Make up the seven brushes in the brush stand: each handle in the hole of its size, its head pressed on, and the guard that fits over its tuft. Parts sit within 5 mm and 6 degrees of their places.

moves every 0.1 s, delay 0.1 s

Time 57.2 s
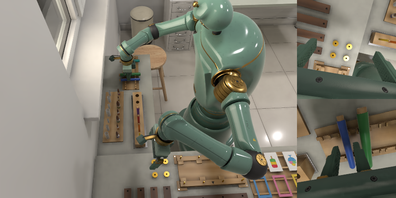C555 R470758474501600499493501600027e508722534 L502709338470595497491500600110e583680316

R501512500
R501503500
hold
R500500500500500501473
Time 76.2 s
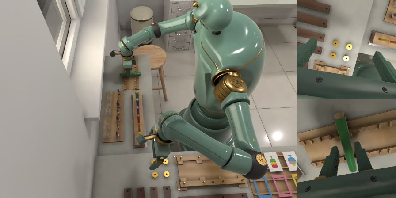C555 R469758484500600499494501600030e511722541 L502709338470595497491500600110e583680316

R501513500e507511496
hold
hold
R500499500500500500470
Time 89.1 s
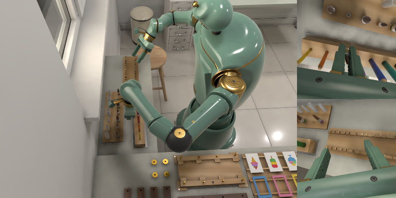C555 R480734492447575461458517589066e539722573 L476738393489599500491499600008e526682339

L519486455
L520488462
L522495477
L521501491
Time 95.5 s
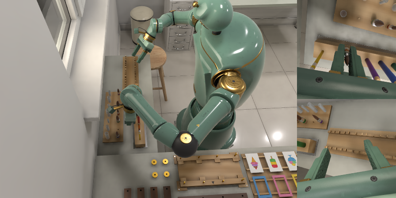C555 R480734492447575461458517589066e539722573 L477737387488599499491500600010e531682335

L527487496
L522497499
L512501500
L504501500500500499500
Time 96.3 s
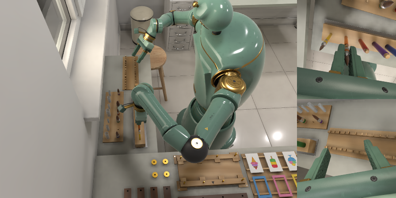C555 R480734492447575461458517589066e539722573 L488733386490599499491500600010e538679329

L501512501
L500511500
L500509500
L500511499
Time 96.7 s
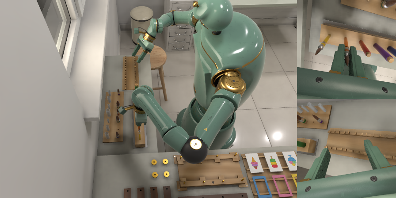C555 R480734492446575461458517589066e539722573 L488738386489599499491500600010e538682329

L500510499
hold
hold
L501503499
L501500499500500499514
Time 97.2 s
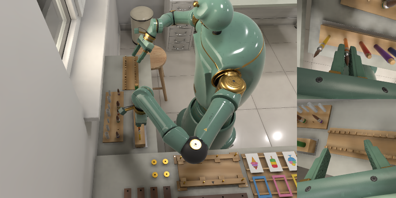C555 R480734492447575461458517589066e539722573 L488739386489599499491500600010e538682329

L501500500500500499513
hold
hold
L499498499
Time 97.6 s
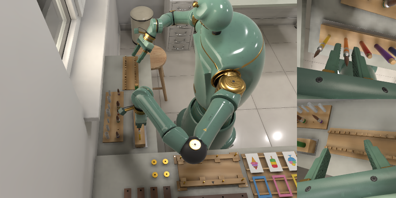C555 R480734492447575461458517589066e539722573 L488739386490599499491500600023e538682329

L491497499
L483497501
L475502512
L470508524
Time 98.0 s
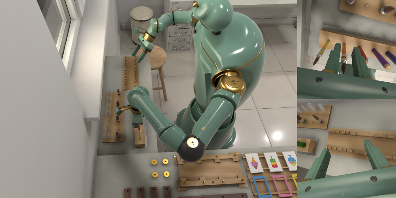C555 R480734492447575461458517589066e539722573 L483738387490600499491500600023e536682331

L471513535
L472515542
L472513544
L473510542
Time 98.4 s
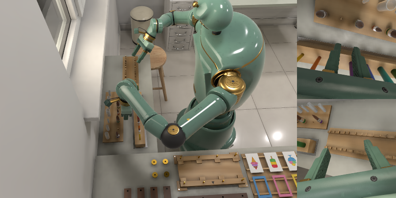C555 R480734492447575461458517589066e539722573 L470744402491600499491500600023e522685344

L477506534
L483502524
L491500513
L497499504
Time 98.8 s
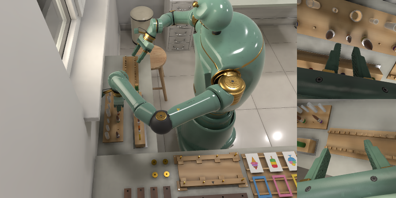C555 R480734492447575461458517589066e539722573 L461746415491600499491501600023e512687359

hold
hold
L499510500
L498522500
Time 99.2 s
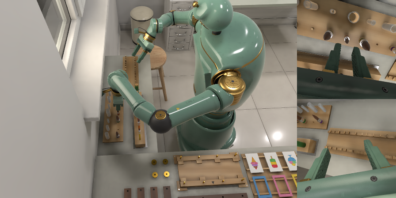C555 R480734492447575461458517589066e539722573 L460748416490599499491500600023e511688360

L497530500
L497533500
L498528500
L498520500
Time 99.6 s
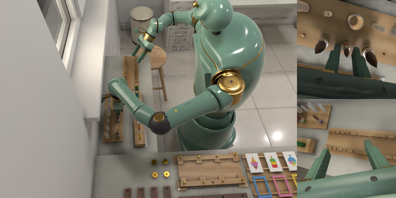C555 R480734492447575461458517589066e539722573 L459761416490600499491500600023e511695362

L499510500
L500503500
hold
L500499500500500501477
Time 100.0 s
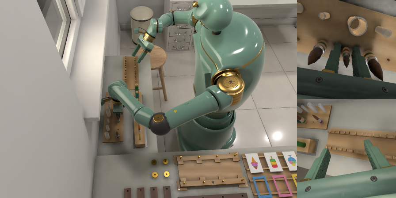C555 R480734492447575461458517589066e539722573 L458764416490599499491500600023e511697363

hold
hold
hold
L501498500
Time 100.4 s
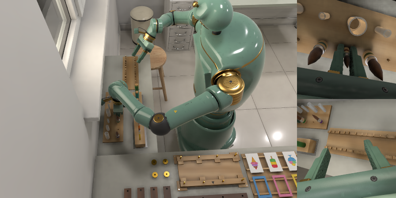C555 R480734492447575461458517589066e539722573 L458764416489599499491500600012e512697363

L501490500
L502481499
L512473498
L522468495
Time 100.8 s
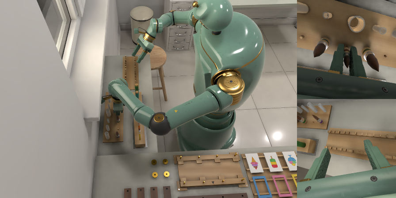C555 R480734492447575461458517589066e539722573 L459758415489599499491500600012e512694362

L526466485
L527466476
L527466472
L528466471
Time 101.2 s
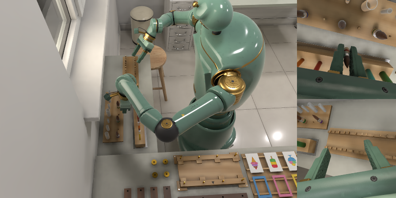C555 R480734492447575461458517589066e539722573 L470744408488599499491500600012e517686351

L529469474
L529475478
L527487487
L523497495
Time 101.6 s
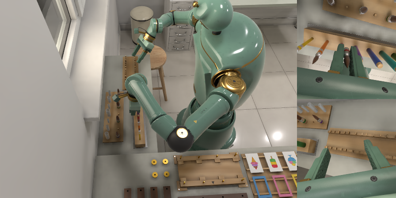C555 R480734492447575461458517589066e539722573 L484732397489599499491500600012e529679337

L514500499500500499500
hold
L501500500
hold
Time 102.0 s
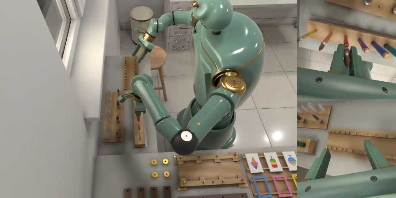C555 R480734492447575461458517589066e539722573 L487732397490599499491500600012e530679335

L500501500
L500505500
L500510500
L500512500
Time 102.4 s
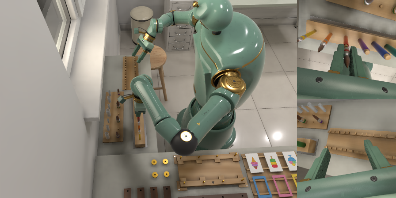C555 R480734492447575461458517589066e539722573 L487733397490599499491500600012e530680335

L500511500
L501510500
L501512499
L501510499
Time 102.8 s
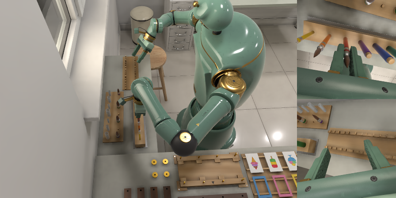C555 R480734492447575461458517589066e539722573 L487738397489599499491500600012e530682335

hold
hold
L501504499
L500501499500500499514
L500500499500500499513
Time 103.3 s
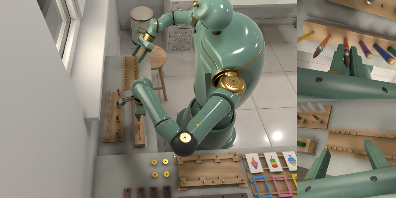C555 R480734492447575461458517589066e539722573 L487738397489599499491500600012e530682335

hold
R501499500
L499499500
L491498499
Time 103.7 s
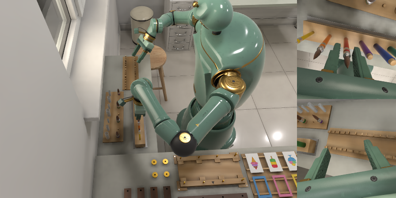C555 R480734492447575461458517589066e539722573 L487738397490599499491500600025e530682335

L483496501
L478500513
L476505527
L479508538
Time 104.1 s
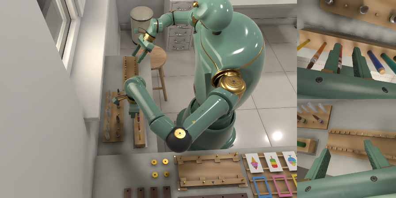C555 R480734492447575461458517589066e539722573 L479738401490600499491500600025e526682339

L483510544
L485511548
L485511548
L483511548
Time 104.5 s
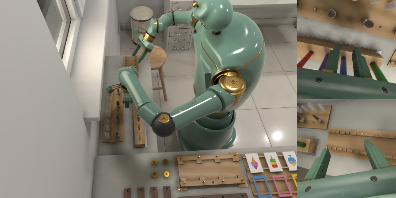C555 R480734492447575461458517589066e539722573 L470743422491600499491500600025e511685360

L482509548
L481506547
L481503545
L484501536
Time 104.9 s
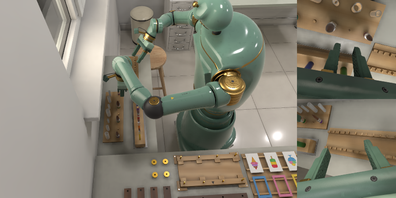C555 R480734492447575461458517589066e539722573 L462746442491600499491500600025e505687381

L488500526
L494500513
hold
L500499500
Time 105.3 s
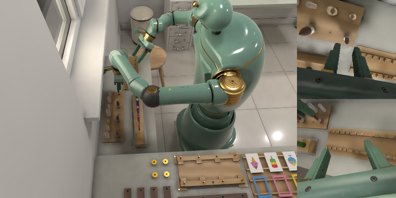C555 R480734492447575461458517589066e539722573 L459746449490600499491500600025e504687389

hold
L500501501
L500510500
L499520500
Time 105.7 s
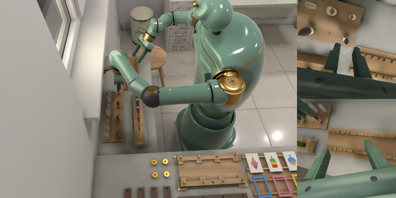C555 R480734492447575461458517589066e539722573 L458747449490599499491500600025e504687389

L497528500
L497532500
L498528500
L498521500
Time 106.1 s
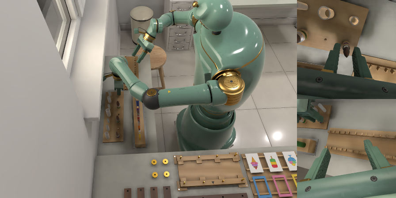C555 R480734492447575461458517589066e539722573 L457760449490600499491500600025e504694391

L499511500
hold
hold
L500499500500500500475
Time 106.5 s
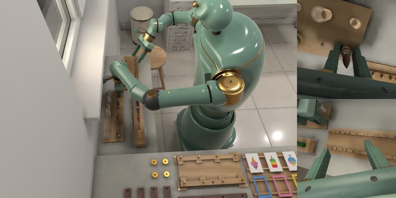C555 R480734492447575461458517589066e539722573 L457764449490599499491500600025e505698392

hold
hold
L501499500
L501498500
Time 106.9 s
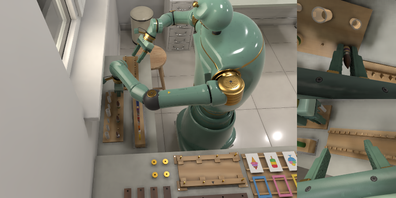C555 R480734492447575461458517589066e539722573 L457764449490600499491500600014e505697393

L500490500
L502480499
L512472495
L522467489
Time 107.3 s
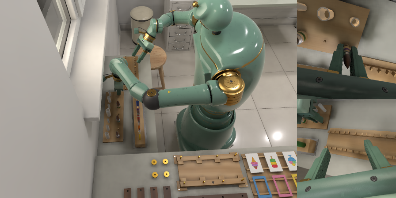C555 R480734492447575461458517589066e539722573 L457758449490599499491500600014e505695391

L524469475
L522473461
L521475455
L520474454
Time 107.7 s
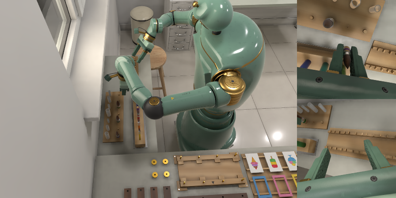C555 R480734492447575461458517589066e539722573 L468744434489599500491499600014e507685370

L520474454
L520474455
L522476457
L524479461
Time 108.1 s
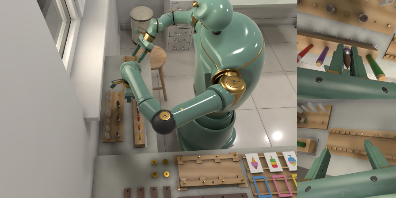C555 R480734492447575461458517589066e539722573 L475734417489599500491499600014e514680355

L526489475
L525498490
L516502498
hold
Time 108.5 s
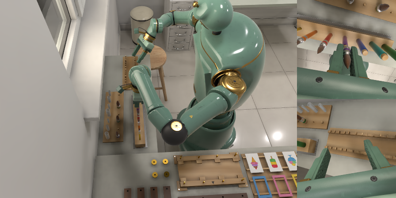C555 R480734492447575461458517589066e539722573 L486730408489599499491500600014e522677343

hold
hold
L500506500
L500511500
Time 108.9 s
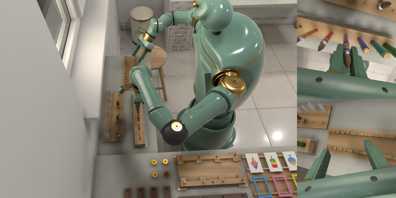C555 R480734492447575461458517589066e539722573 L486731408490599499491500600014e522678343

L501513500
L501511500
L501510499500500501500
L501511499
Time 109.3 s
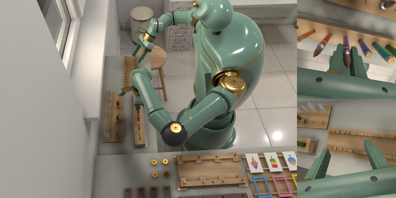C555 R480734492446575461458517589066e539722573 L486735409490599499491500600014e522680343

L501509499
hold
hold
L501503500
L500501500500500499515
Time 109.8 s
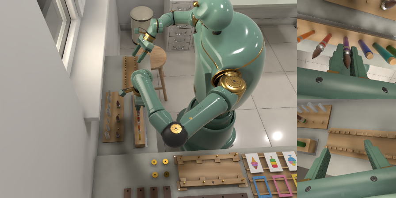C555 R480734492447575461458517589066e539722573 L486736408489599499491500600014e523681343

L500500500500500499513
hold
L501498500
L499499499
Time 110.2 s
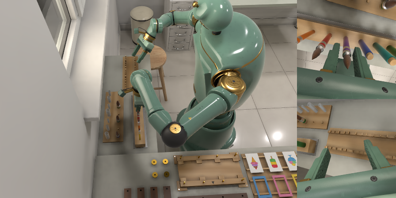C555 R480734492447575461458517589066e539722573 L486737408490599499491500600027e522681343

L490497499
L482497497
L478502487501500499500
L477510475
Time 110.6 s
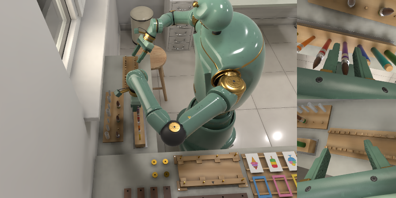C555 R480734492447575461458517589066e539722573 L481736407490600499491500600027e521680344

L479516468501500499500
L481518466
L479516465
L477512466499500501500
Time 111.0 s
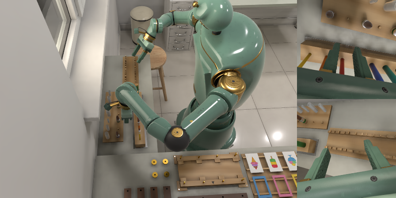C555 R480734492447575461458517589066e539722573 L471743393492600501491499600027e525683340

L479507472499500502500
L482503479499500503500
L490500488499500502500
L497499496
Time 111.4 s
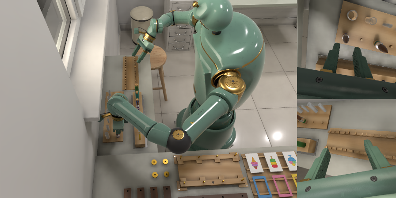C555 R480734492447575461458517589066e539722573 L463746382490599500491500600027e526685339

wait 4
L501499501
hold
L500500501
hold
hold
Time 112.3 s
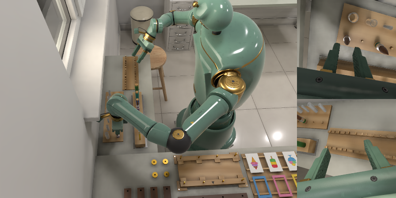C555 R480734492447575461458517589066e539722573 L462746382490599499491500600027e526685339

L501499500
L501505500
L499515500
L498525500
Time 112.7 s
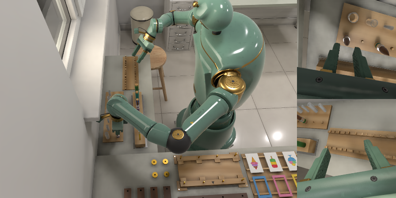C555 R480734492447575461458517589066e539722573 L462749382490599499491500600027e526686340

L498532500
L498531500
L498525500
L499516500
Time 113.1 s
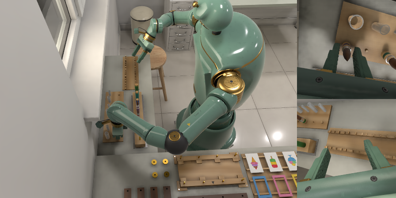C555 R480734492447575461458517589066e539722573 L461761382490600499491500600027e525692341

L500506500
hold
hold
L501500500500500500473
hold
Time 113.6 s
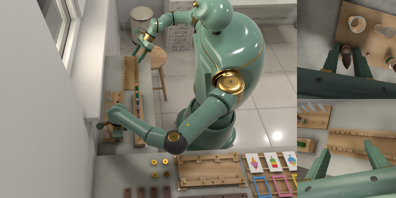C555 R480734492447575461458517589066e539722573 L461764382490599499491500600027e525694342

hold
L500499500
L500494500
L500485500
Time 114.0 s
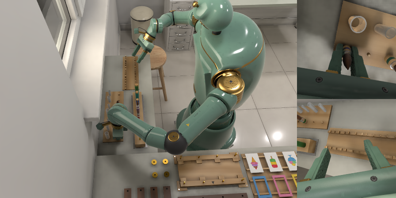C555 R480734492447575461458517589066e539722573 L461764382490599499491500600016e525694342

L504477506500500499500
L510471518500499497500
L516470528501499495500
L520472535501499494500
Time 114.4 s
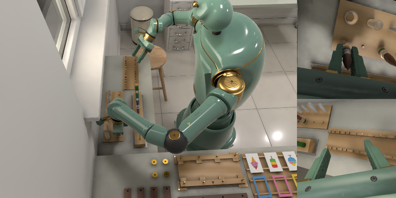C555 R480734492447575461458517589066e539722573 L464753387492600499491500600016e523688342

L521474537501500495500
L521476536501500496500
L521477534
L519477533500500501500
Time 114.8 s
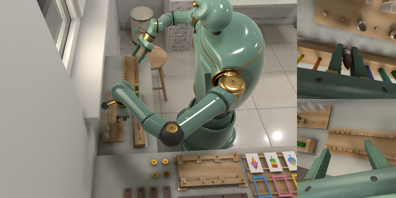C555 R480734492447575461458517589066e539722573 L471743401498600501490499600016e520684346

L518477532499501503500
L518476530499501505500
L518480525499501505500
L520487517500500504500
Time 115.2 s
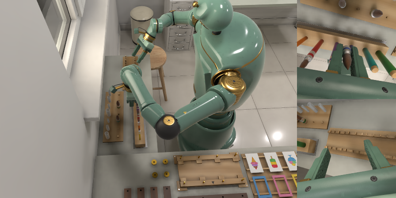C555 R480734492447575461458517589066e539722573 L480732416492600499491500600016e516678352

L516493510500500502500
hold
L502500501
hold
